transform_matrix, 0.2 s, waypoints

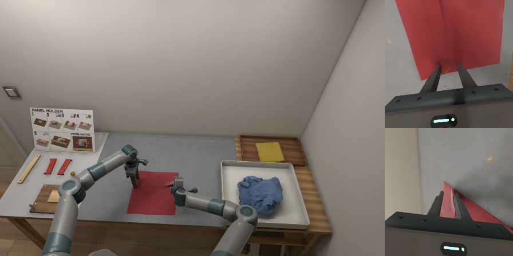R 753 -108 36, 77 22 -60, -61 -2 -79, 34. L 736 130 28, -9 -3 -100, -100 -1 9, 52. Base. Camera -102 -236 1349, 71 3 -70, 5 -100 2
right matrix: 0.183 -0.613 0.769 0.753 -0.976 -0.019 0.216 -0.108 -0.118 -0.790 -0.602 0.036; gripper: 0.034
left matrix: 0.011 -0.996 -0.093 0.736 -0.999 -0.008 -0.033 0.130 0.032 0.093 -0.995 0.028; gripper: 0.052
base: 0.000 0.000 0.000

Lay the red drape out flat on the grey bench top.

right matrix: 0.183 -0.611 0.770 0.753 -0.976 -0.019 0.216 -0.107 -0.117 -0.792 -0.600 0.036
left matrix: 0.011 -0.996 -0.092 0.723 -0.999 -0.008 -0.033 0.131 0.032 0.093 -0.995 0.035
